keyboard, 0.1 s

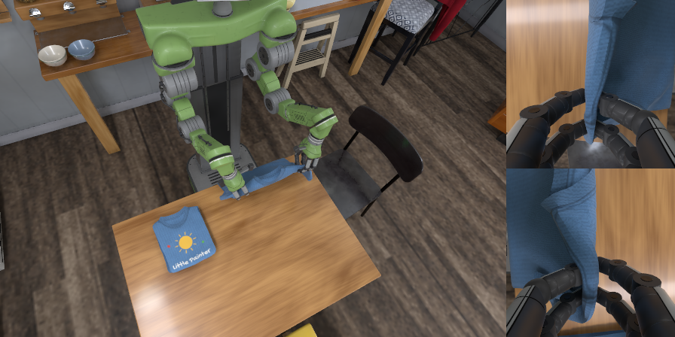R 18 1046 496, 29 96 -3, 43 -16 -89, 0, tips 18 -3 146, 18 10 149, -18 7 148, -18 -8 148. L 275 1044 618, -15 96 -25, -43 16 89, 0, tips 19 5 147, 18 -10 149, -18 -7 146, -18 4 147. Base. Camera 1205, 6 86 50, 100 -6 0

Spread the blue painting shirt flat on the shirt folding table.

B 10 0 0.0
